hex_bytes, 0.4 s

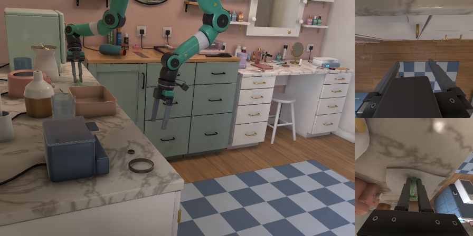R -449 421 1552, 20 88 -43, 91 0 42, 15. L -38 474 1203, -13 99 -7, -50 0 87, 80. Base. Camera 1349, 3 35 94, 100 -7 0

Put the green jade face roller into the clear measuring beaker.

6DA7D16628CC8B7658E6F800800800800800800000800800800
